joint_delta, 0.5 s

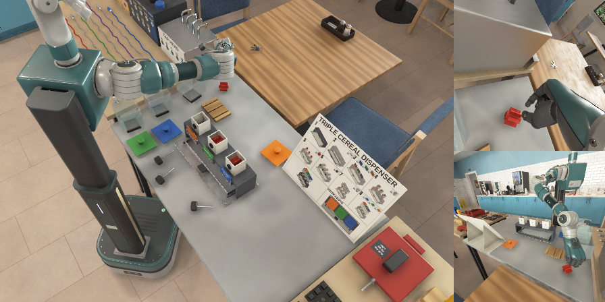R joints 69 52 -98 62 76 -37 25, 628 -381 99, -17 1 -99, 98 -9 -17, 2, tips 15 34 125, 16 59 126, 6 43 74, -10 40 66, -22 39 60. Torso joints 791. Base. Camera -704 -594 1320, 57 9 -82, 15 -99 0

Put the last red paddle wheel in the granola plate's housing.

R487493508483530511440500t500500500i500500500m500500500r500500500l500499500 B500500500
